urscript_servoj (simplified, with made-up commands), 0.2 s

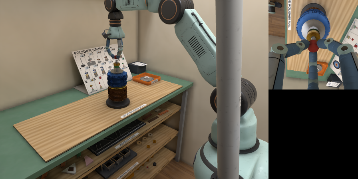R joints 2 27 56 0 87 17, 565 -22 294, 0 0 -100, 95 -32 0, 16, tips 0 -17 146, 15 8 146, -13 7 146. Torso joints 204. Base. Camera -182 671 535, 61 -68 -40, -75 -67 0
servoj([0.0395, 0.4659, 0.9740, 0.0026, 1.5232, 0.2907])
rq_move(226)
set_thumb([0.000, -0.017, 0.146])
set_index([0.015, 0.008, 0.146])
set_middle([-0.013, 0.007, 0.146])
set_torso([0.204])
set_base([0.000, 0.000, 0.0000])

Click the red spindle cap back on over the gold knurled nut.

servoj([0.0368, 0.4644, 1.0079, 0.0019, 1.4902, 0.2937])
rq_move(253)
set_thumb([0.000, -0.003, 0.140])
set_index([-0.004, -0.003, 0.134])
set_middle([0.005, -0.001, 0.136])
